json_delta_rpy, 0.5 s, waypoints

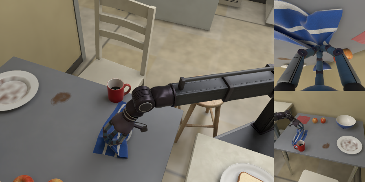R 946 -174 68, 48 -10 -87, 72 61 33, 1, tips 0 -6 148, 9 6 147, -8 5 147. Camera 1090 312 897, -31 -60 -73, -91 41 5

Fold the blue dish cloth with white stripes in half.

{"arm": {"position": {"x": 25.6, "y": -11.9, "z": -30.9}, "rotation": {"roll": 3.8, "pitch": 24.9, "yaw": 16.2}, "grip": 0.03, "thumb": {"thumb_x": 0.0, "thumb_y": 15.9, "thumb_z": -8.5}, "index": {"index_x": -16.4, "index_y": -10.5, "index_z": -10.8}, "middle": {"middle_x": 18.2, "middle_y": -10.4, "middle_z": -11.8}}}
